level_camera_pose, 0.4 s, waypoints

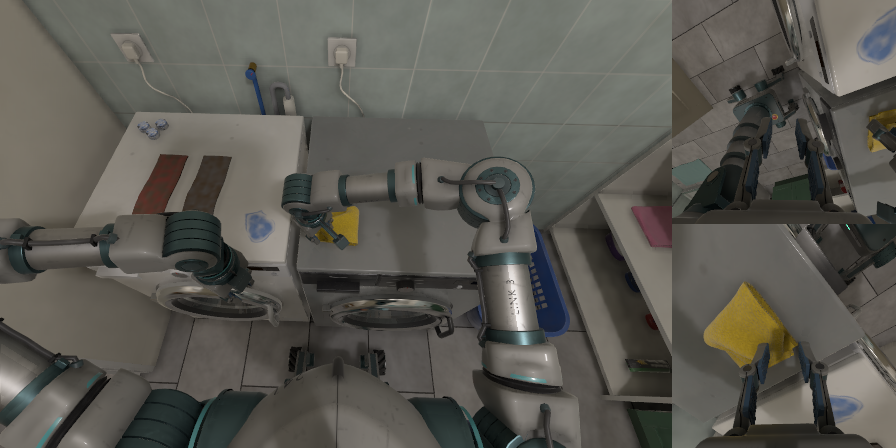R -36 663 345, 13 98 15, -68 20 -71, 38. L -189 569 169, 0 100 0, 45 0 89, 30. Base. Head 2 61. Camera 1559, 0 87 49, 100 0 0
R491666336513598515432520429038 L453642292500600500545500589030 B500500500 E500500

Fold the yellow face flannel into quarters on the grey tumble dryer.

R492657339509599513443516420038
